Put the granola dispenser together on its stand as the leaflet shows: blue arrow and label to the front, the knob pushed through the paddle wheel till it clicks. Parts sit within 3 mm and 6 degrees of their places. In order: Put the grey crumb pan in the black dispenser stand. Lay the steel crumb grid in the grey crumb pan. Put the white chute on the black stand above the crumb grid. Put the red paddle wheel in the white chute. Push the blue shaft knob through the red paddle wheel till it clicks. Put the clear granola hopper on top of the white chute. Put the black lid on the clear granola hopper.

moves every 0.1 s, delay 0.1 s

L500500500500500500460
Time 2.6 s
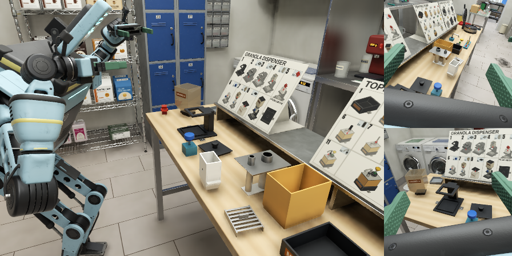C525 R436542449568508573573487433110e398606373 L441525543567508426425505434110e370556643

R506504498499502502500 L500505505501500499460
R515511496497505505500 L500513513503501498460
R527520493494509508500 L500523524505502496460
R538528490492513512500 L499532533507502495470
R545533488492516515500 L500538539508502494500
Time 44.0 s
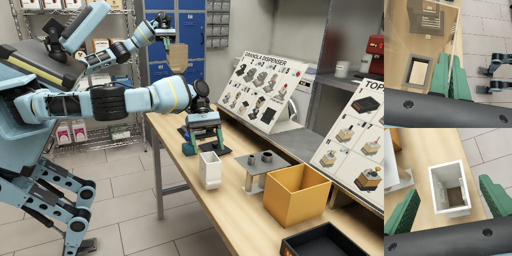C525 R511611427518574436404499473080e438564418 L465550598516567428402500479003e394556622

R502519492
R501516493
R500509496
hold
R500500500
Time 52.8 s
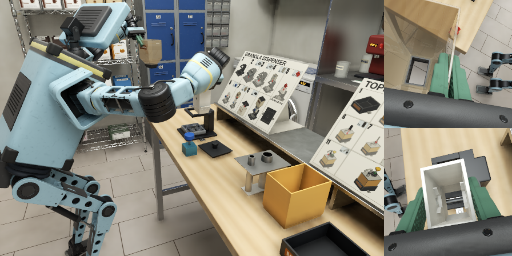C525 R505585520475575562593500538052e471565429 L423550656547567443423500436003e349556645

R487503532e507495514
R490503524e505494511
R492503516
R496507508
R499512503
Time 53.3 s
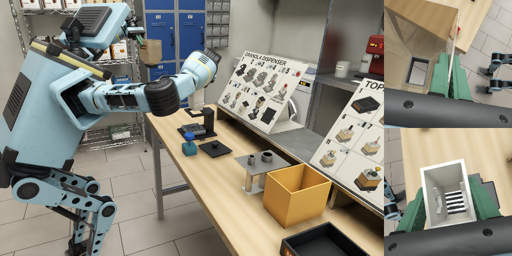C525 R500588532475575562593500537052e474563434 L423550656548567443423500436003e349556644

R500518500
R500522500
R500522500
R500518500
R499510500
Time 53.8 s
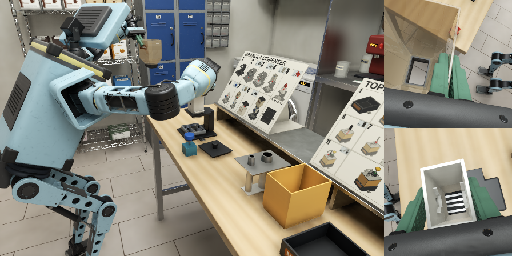C525 R500598532475575562593500537052e474567433 L423550656548567443423500436003e349556644

hold
R500502500
hold
hold
R500501500
R500500500500500500516
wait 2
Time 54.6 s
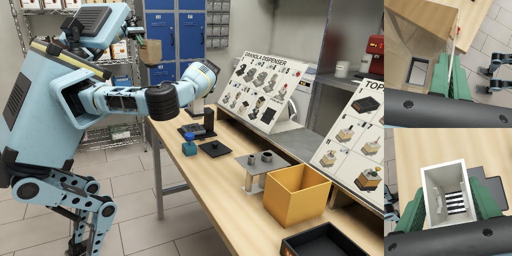C525 R500599532475575561593500538067e474567433 L423550656547567443423500436003e349556644

hold
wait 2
R502491495
R504482490
R505476487
R505475487
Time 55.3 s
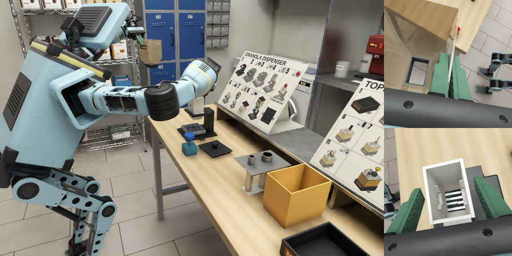C525 R501593530475575562593500538068e473566432 L423550656548567443423500436003e349556644

R503477490500502500500
R499480496499505500484
R493484506497511499500e497491497
R487487517496516499500
R481494528495521499500
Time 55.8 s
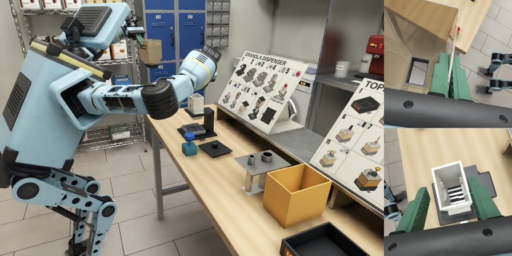C525 R500583528483577562596500526052e472562431 L423549656547567443423500436003e349556645

R476502536494525500500
R473506540494526500500
R473509540494527501500
R472510540494527502500
R472512540494527503500
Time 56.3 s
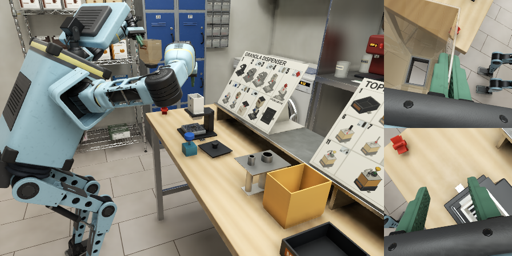C525 R487585548511583554598500480052e477553445 L423550656547567443423500436003e349556645

R473514540494528503500
R472515539494528504500
R472516538494527504500
R472518538495527505500
R473520538495528505500e486488569
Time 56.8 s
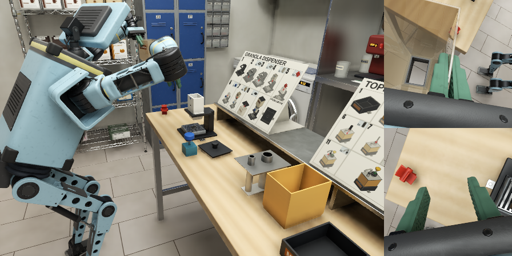C525 R473593569528590534576500435052e477542480 L423550656547567443423500436003e349556645

R473522537496528505500e481493568
R474523536496527506500e480501562
R474526535497527507500
R479529530498525506500
R484531523498521505500
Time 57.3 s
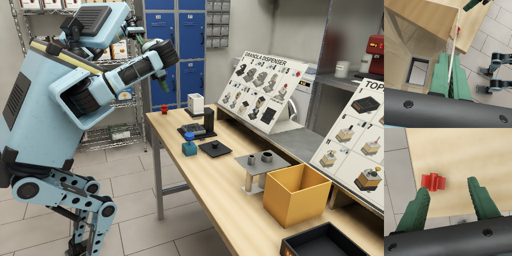C525 R459605589530595512535500406052e467544512 L423550656547567443423500436003e349556645

R491530515499515504500
R497529508500509502500
R501525503
R502520501
R502511501
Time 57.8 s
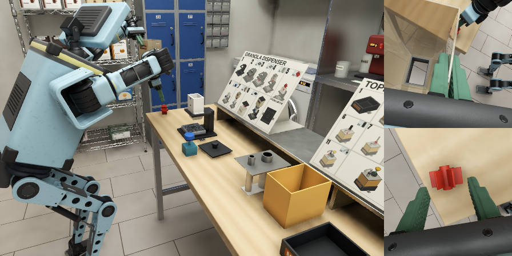C525 R456621595527596504515500401052e464553520 L423550656547567443423500436003e349556645

hold
hold
hold
hold
R501505502500503500500
R502510504500506500500
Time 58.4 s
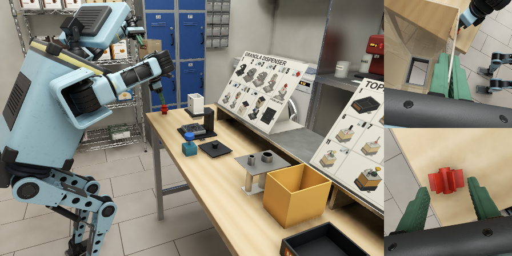C525 R457623595527596504514500401052e464554521 L423549656548567443423500436003e349556645

R502515504500505500500
R502517502
R501512500
R501504500500500500500
hold
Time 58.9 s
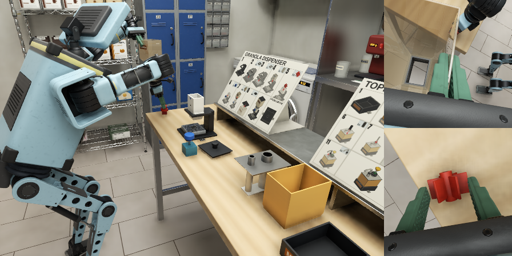C525 R457629596528596503510500400052e464557523 L423550656547567443423500436003e349556645

hold
hold
R500499500500500500460
R500499500500500500460
R500500500500500500460
R500500500500500500469
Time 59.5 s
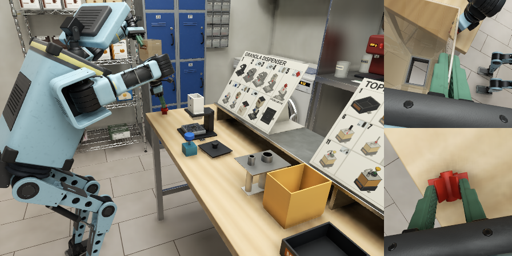C525 R457629596528596503510500400030e464557523 L423550656548567443423500436003e349556645

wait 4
R500489500
R500477499500499500500
R502466499500496500500e499480493
R506461497500493500500
R514453494500488500500
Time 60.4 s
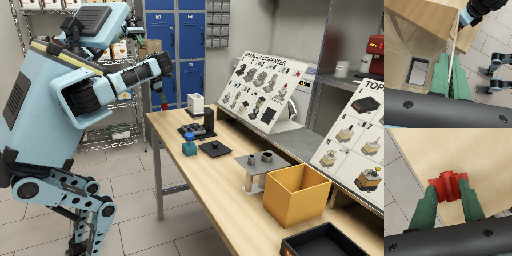C525 R458618596527596504514500401030e464550520 L423550656548567443423500436003e349556645

R521448490500484500500
R528448487500483500500
R532451485500483500500
R535453484500483500500
R536454483500483499500
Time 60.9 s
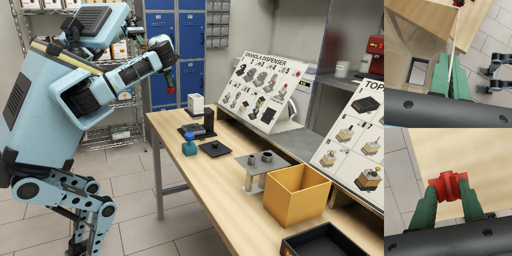C525 R472592590525596512542500409030e469541505 L423550656548567443423500436003e349556645

R533457484500485499500
R529461486500486500500
R521470491500489500500
R513480494500493499500
R506491497499497499500e497493498
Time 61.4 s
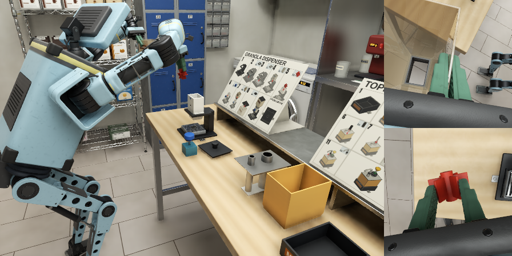C525 R486572583521596518563501422030e470537498 L423550656548567443423500436003e349556645

R502497499e498496499
R500500500500500500500
hold
hold
hold
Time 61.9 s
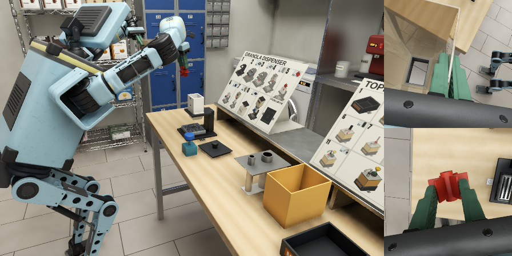C525 R488570582521596517564500423030e470536498 L423550656547567443423500436003e349556645

B498498495
B492493483
B484487465
B476481449
B471477439
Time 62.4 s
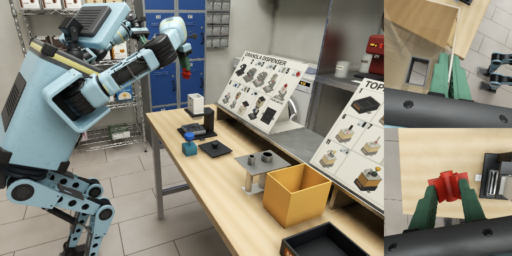C525 R492571562523596515557499418030e467536479 L435550641542567439418500443003e360556636

B469476435
R499499500 B470477438
B475481447
B482486461
B490492477
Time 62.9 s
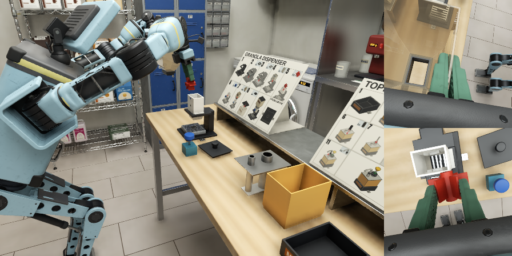C525 R495570511525596511538500408030e453536436 L455549601528568432408500462003e381556613

hold
hold
hold
hold
hold
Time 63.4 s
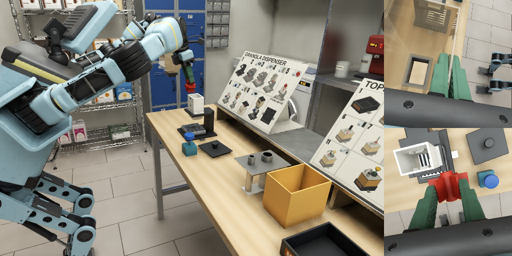C525 R495570510525596510537500407030e452536435 L456550600528567431407500463003e382556611

hold
hold
hold
R500498510
R500497522
R500496534
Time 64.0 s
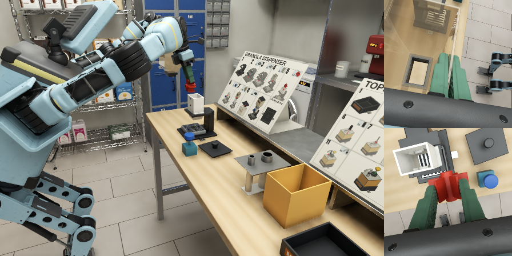C525 R495570512525596510537500407030e452536439 L456549599528567431407500463003e383556611

R501495539
R503500534
R506507523
R509515513
R511519508
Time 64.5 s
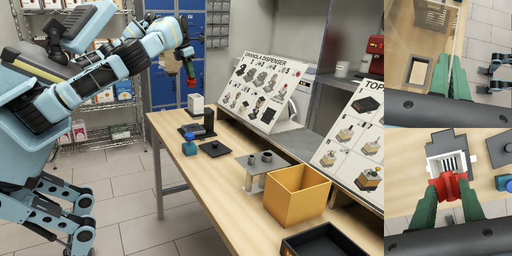C525 R497571528525596510537500407030e449539457 L456550599528567431407500463003e383556611

R511519505
R510516504
R506510502
hold
hold
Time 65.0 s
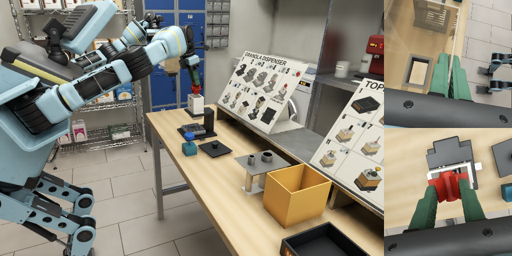C525 R502579530525596510537500407030e450543459 L456550599528567431407500463003e383556611

hold
hold
R499503499502499496500
R498507498505499492500
R498508497506500491500
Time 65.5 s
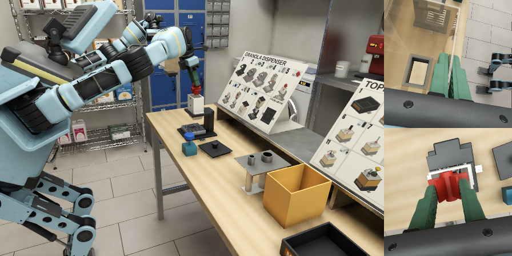C525 R501580530531594513538500408030e452542454 L456550599528567431407500463003e383556611

R498508498505500493500
R498509500503500496500
R498510500
R498508499
R499505498499500502500
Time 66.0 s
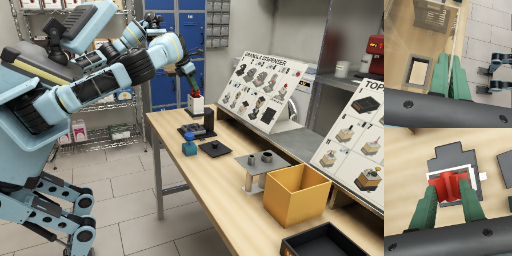C525 R501585529538591518538502407030e454543447 L456550599528567431407500463003e383556611

R500503499498500504500
R501502501497500507500
R502502501497500508500
R502503501497500508500
R501503500498500505500
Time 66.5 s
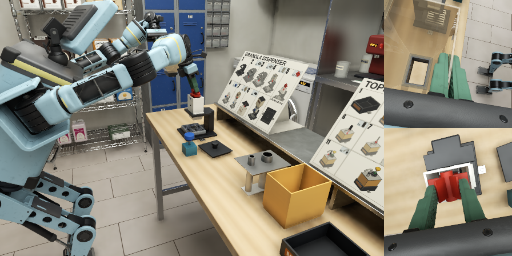C525 R501586529527595513538503407030e453546453 L456550599528567431407500463003e383556611

R500503501499500502500
R500502500
hold
hold
R500507500
R500515500
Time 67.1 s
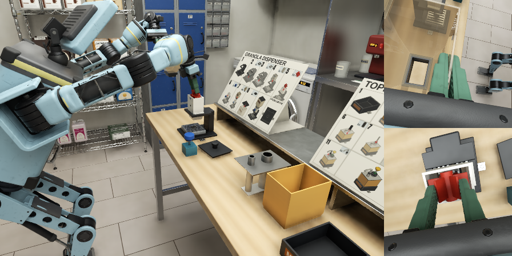C525 R501587530525596513538502407030e453547454 L456550599528567431407500463003e383556611

R501519500
R501518500
R500516500
R500514499
hold
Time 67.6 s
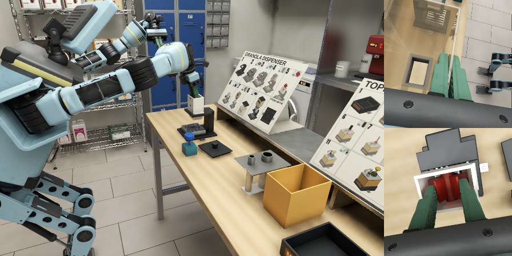C525 R502597530525596513537502407030e455551453 L456550599528567431407500463003e383556611

R499503500
R499500500
hold
R500500500500500500515
R500500500500500500505
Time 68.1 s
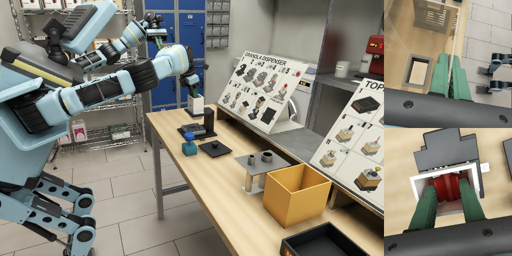C525 R501598529525596513538502407030e455551452 L456550599528567431407500463003e383556611

hold
hold
hold
hold
R500488500
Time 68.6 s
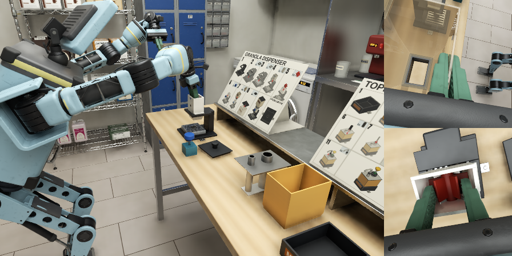C525 R501598529525596513538502407035e455551452 L456550599528567431407500463003e383556611

R500477500
R500469500500499500500
R499469499499498500535
R498472496498492497500
R497478493496485494500
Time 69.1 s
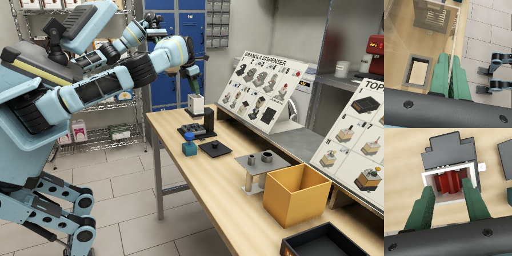C525 R501585529525596512540501408052e453545454 L456550599528567431407500463003e383556611

R495483487493480492500e498484483
R493488483491476491500e500486477
R491494480490474491500
R491500478490474491500
R491503477489475491500
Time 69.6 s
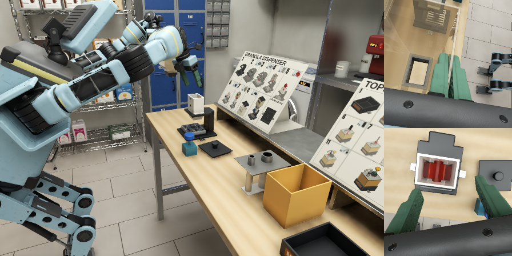C525 R498579521535593511572481434070e453539441 L456549599528567431407500463003e382556611

R490505478487475491500
R490507478486475491500
R491508478486476491500
R492509477485476492500
R492510478484477492500
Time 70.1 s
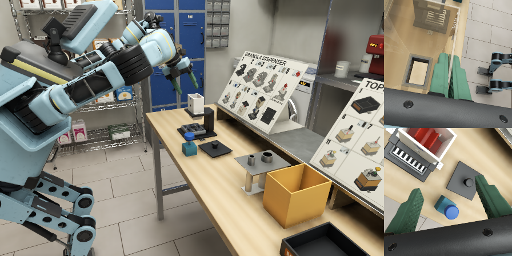C525 R493582509546589508588456481070e454538428 L456550599528567431407500463003e382556611

R492511479483478493500e497496483
R492511479482478494500e496495485
R493512479482478494500
R494512479482479494500
R494513480481479494500e501506489
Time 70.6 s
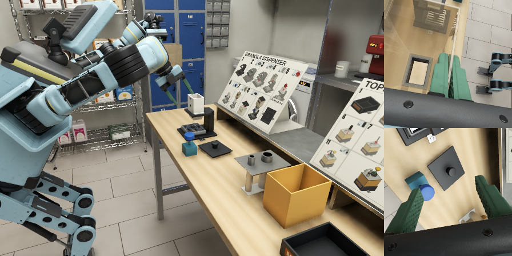C525 R489588498555584501579448533070e452537419 L456550599528567431407500463003e383556611

R494515481480479495500e503510490
R495516481479480496500e502507493
R496515481478481496500
R497516483478481497500
R499517484477481498500
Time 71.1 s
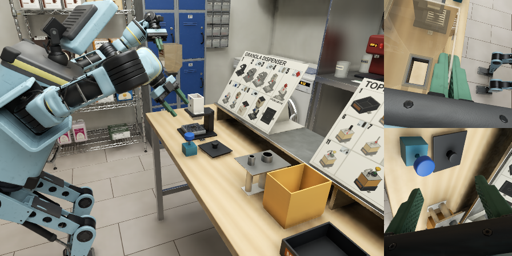C525 R486596487563577492553464577070e453540415 L456550599528567431407500463003e383556611

R501518486477483498500
R502520488478484499500
R505524490483487500500
R509526492488491500500
R510525494493496500500
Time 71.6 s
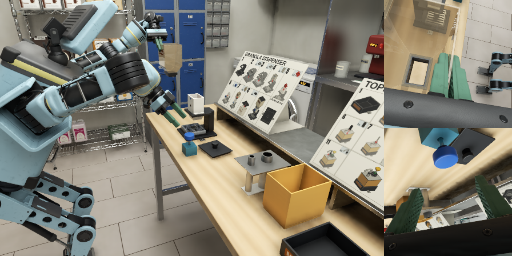C525 R487607481568572484527496596070e454543417 L456550599528567431407500463003e383556611

R509521497
R505513499
hold
hold
hold
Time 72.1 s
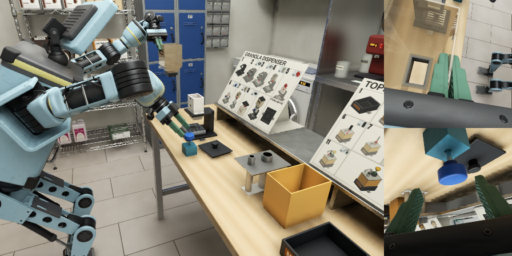C525 R491615479568571482525500597070e456546418 L456550599528567431407500463003e383556611

hold
R504499503e500498502
R508500505501499499500e500499504
R509506504e501502503
R509512501
R508515499
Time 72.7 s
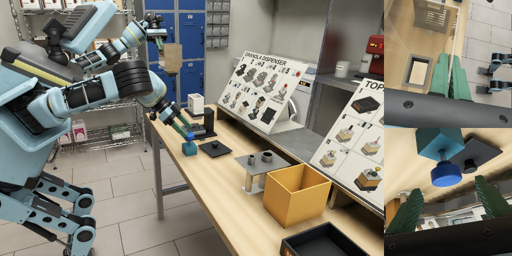C525 R494617481569571483524499597070e456547419 L456550599528567431407500463003e383556611

R507516498500500500500
R504510498
R502503500
hold
hold
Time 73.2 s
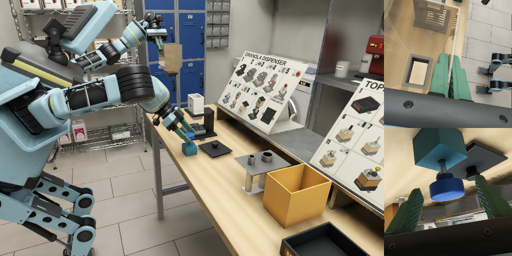C525 R496621480569571483524500597070e457550419 L456550599528567431407500463003e383556611

hold
R499500499500500500460
R499500499500500500460
R500500500500500500460
R500500500500500500460
R500500500500500500490
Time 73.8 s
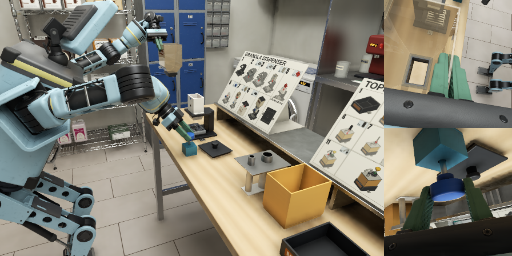C525 R496621480569571483524500597040e457550419 L456550599528567431407500463003e383556611

R500500500500500500490
R500500500500500500490
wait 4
R500488500
R500477500
R500469500
R499467499e495490492
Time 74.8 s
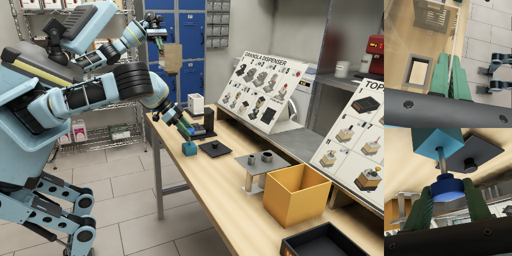C525 R496613480569571483524500597039e456546418 L456550599528567431407500463003e383556611

R499466500503502500500e496494490
R498470501506505499500e497496492
R495477503513510497500
R492483506519514496500
R489487508522516496500
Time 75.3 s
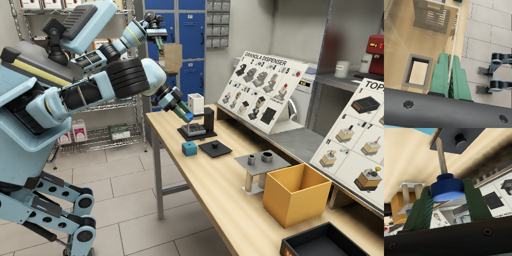C525 R494599482569571487537481591039e454544413 L456550599528567431407500463003e383556611

R487490509523517497500
R486493510523517497500
R484494510523517498500
R483495511523517498500
R484496511523517499500e501501504
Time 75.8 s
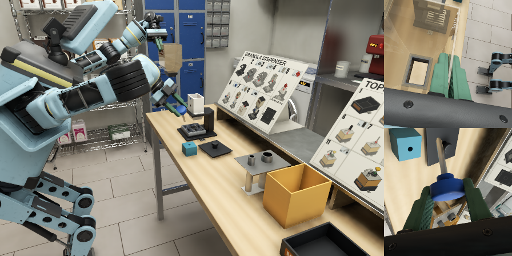C525 R486595487570571495559445559039e455546413 L456550599528567431407500463003e383556611

R484498512524517500500
R483498512524517500500e501500505
R483499512524518501500e501499507
R483498513523517501500e502501507
R484500513523517502500e503505509
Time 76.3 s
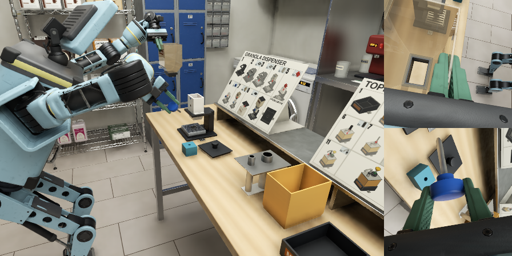C525 R477594494570571504571430510039e455546417 L456550599528567431407500463003e383556611

R484501512523517502500
R484501512523517503500
R484501513524517504500
R484501514524517504500
R485502514523518504500
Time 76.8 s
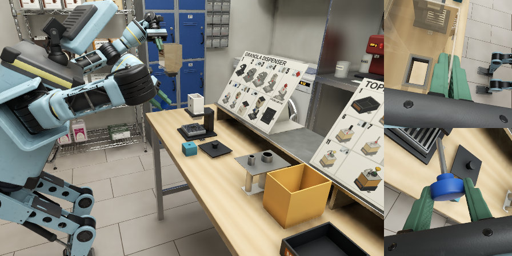C525 R469594501569571513569441457039e458551421 L456550599528567431407500463003e383556611

R486503514523518505500
R486504515523517506500e503509513
R488505515522517506500e503509513
R490505515522517506500e503512513
R495506515522516507500e503516510
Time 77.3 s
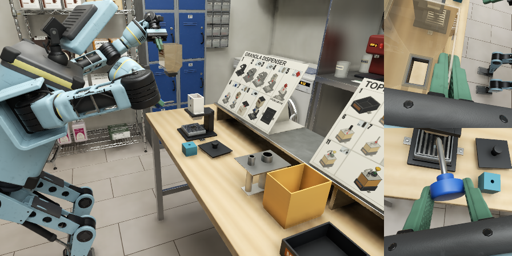C525 R462597509567571521552474419039e460557428 L456550599528567431407500463003e383556611

R502507515520515507500e503515506
R513510514515512505500e503515504
R520512514509507503500
R522510512505503501500
R519508508
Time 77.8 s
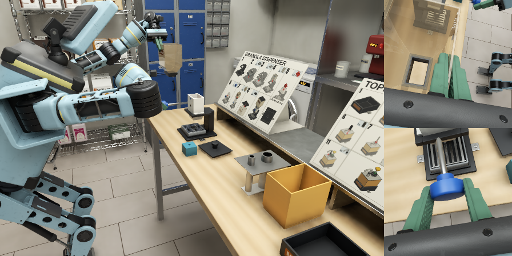C525 R469602517566571526537499407039e461565431 L456550599528567431407500463003e383556611

R511505504
hold
hold
hold
hold
R507503503500501500500
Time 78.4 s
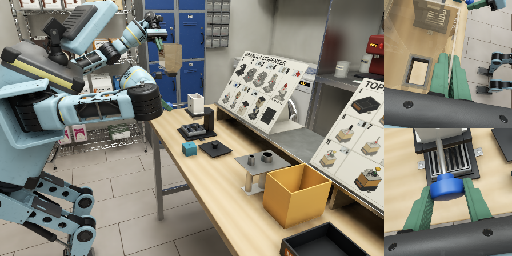C525 R472603518566570526537499407039e461566430 L456550599528567431407500463003e383556611

R514506506501502499500
R516505506
R515502505
R514500505
R511500505
